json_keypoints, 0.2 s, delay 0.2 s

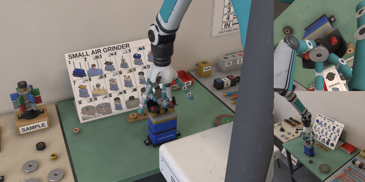R 524 30 184, 1 0 -100, 100 -2 1, 36, tips 0 -25 146, 95 -31 143, 15 21 146, -16 22 146, -99 -32 140. Base. Camera -272 417 775, 80 -29 -53, -37 -93 -5
{"arm": {"points": [523.7, 29.5, 303.8, 496.6, 30.6, 183.6, 552.2, 29.5, 183.9], "thumb": [0.0, -25.0, 145.8], "index": [95.1, -30.8, 142.7], "middle": [15.0, 20.7, 145.8], "ring": [-16.1, 21.6, 146.5], "little": [-98.9, -32.2, 140.2]}, "base": [0.0, 0.0, 0.000]}

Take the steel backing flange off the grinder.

{"arm": {"points": [523.8, 29.5, 315.7, 504.0, 30.5, 195.6, 544.6, 29.7, 195.8], "thumb": [0.0, -11.9, 139.4], "index": [90.3, -29.2, 144.7], "middle": [8.0, 11.7, 140.8], "ring": [-8.1, 10.6, 140.5], "little": [-92.2, -30.1, 143.5]}}
